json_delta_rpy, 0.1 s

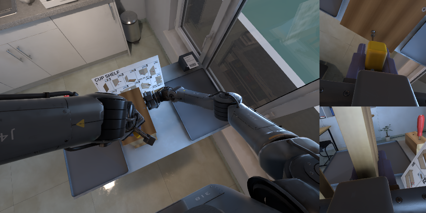R 506 11 220, 3 100 1, 100 -3 0, 20. L 330 34 437, 0 1 -100, 34 -94 0, 26. Base. Camera 209 -21 963, 30 -13 -94, -40 -92 0

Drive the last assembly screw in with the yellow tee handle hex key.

{"right": {"grip": 0.00}, "left": {"position": {"x": 0.6, "y": 0.6, "z": -0.2}, "rotation": {"roll": 0.1, "pitch": 0.0, "yaw": -2.1}, "grip": 0.00}}
